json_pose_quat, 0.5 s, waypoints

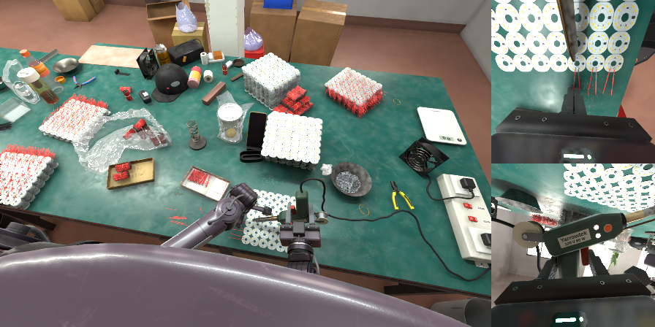R 403 -103 896, 97 4 -22, -10 95 -30, 54. L 372 105 769, 2 16 -99, -100 9 -1, 0. Base. Head 12 58. Camera 121 13 1566, 52 11 -85, 21 -98 0
{"right": {"position": [0.403, -0.103, 0.896], "rotation": [0.617, -0.135, 0.771, -0.084], "gripper": 0.054}, "left": {"position": [0.372, 0.105, 0.769], "rotation": [0.061, -0.672, 0.736, 0.051], "gripper": 0.000}, "base": [0.000, 0.000, 0.000], "head": [0.210, 1.011]}

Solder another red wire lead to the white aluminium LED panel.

{"right": {"rotation": [0.618, -0.136, 0.770, -0.085], "gripper": 0.045}, "left": {"position": [0.373, 0.106, 0.774]}, "head": [0.208, 1.010]}
